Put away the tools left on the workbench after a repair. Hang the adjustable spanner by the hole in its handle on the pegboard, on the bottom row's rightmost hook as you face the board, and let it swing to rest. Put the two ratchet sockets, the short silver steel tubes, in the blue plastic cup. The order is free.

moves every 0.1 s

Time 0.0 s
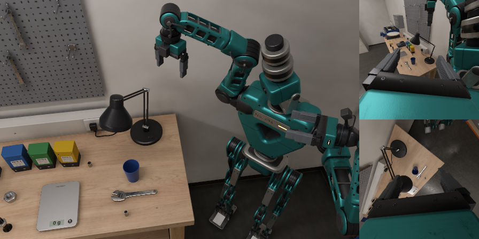C550 R492694476500600501580501440094e557675474 L585693412409511539541519589094e639752358

R500500500500500500460
R496507493500493499460
R491519481500481497460
R486529473499471496463e491501497
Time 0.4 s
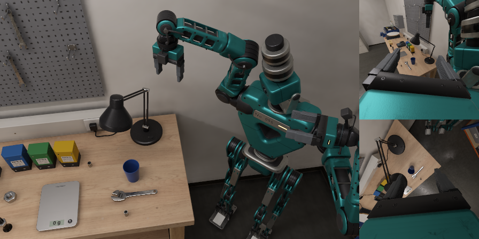C550 R490700470502600501590498457072e555675473 L585693413409511539541519589094e639752358

R483534470498464495500e487500500
R483535470498461495500e484502496
R484535470497461496500e483505489
R486533470496461497500e483507486
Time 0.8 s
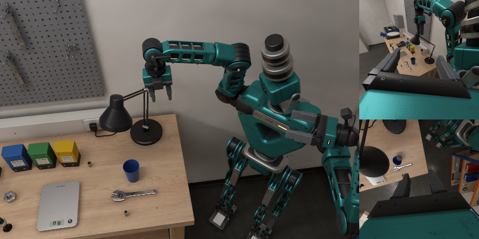C550 R483716457509600501598491515048e548676470 L585693412409511539541519589094e639752358

R487531473496461497500e484508486
R489530475496460497500e484508488
R490529476496460497500e485508488
R490528478495461498500e486510485
